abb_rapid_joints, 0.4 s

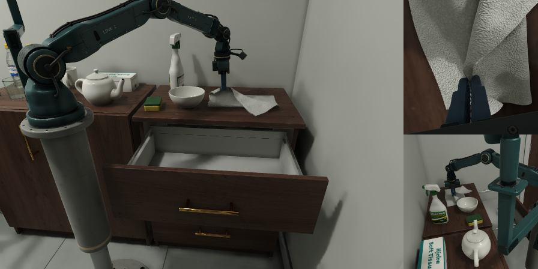R joints -4 65 49 5 61 40, 658 34 264, 7 -3 -100, -64 -77 -2, 4. Camera -82 -727 591, 55 69 -47, 78 -63 0
MoveAbsJ [-4.1,65.5,49.0,4.8,61.3,39.9], vmax, fine, tool0;
g_MoveTo 4.0;

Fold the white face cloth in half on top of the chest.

MoveAbsJ [-5.8,73.3,38.7,5.2,63.6,41.1], vmax, fine, tool0;
g_MoveTo 0.2;
